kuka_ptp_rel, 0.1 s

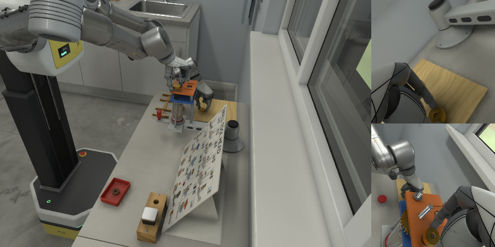R joints 105 57 -110 123 64 -30 53, 594 -49 289, -1 -2 -100, 62 79 -2, 18, tips 15 27 134, 16 75 135, 7 47 80, -11 44 71. L joints 46 49 -70 95 33 -46 52, 690 202 29, 0 0 -100, -94 34 0, 12, tips 15 -31 134, 17 -68 135, 7 -49 68, -11 -47 60. Torso joints 728. Base. Camera 779 -954 816, -12 78 -61, 98 19 5

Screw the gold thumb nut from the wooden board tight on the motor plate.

R: PTP_REL {A1 2.78, A2 -1.41, A3 -1.87, A4 -1.75, A5 13.07, A6 3.01, A7 -14.89}
R: GRIP(17.7)
L: GRIP(0.0)
